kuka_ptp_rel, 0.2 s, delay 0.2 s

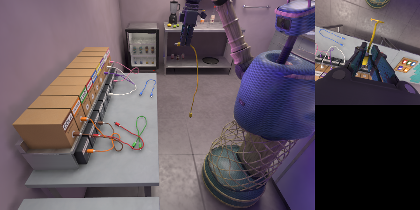R joints 157 29 57 97 -38 -91 60, 596 -80 1366, 8 -1 -100, 14 99 0, 15. Torso joints 560. Base. Camera 877 776 1637, -13 -78 -61, -99 16 1

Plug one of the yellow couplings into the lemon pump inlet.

PTP_REL {A1 -0.07, A2 0.16, A3 -0.06, A4 0.30, A5 -0.14, A6 0.20, A7 0.06}
GRIP(0.0)
SET_torso({t1 18.5})
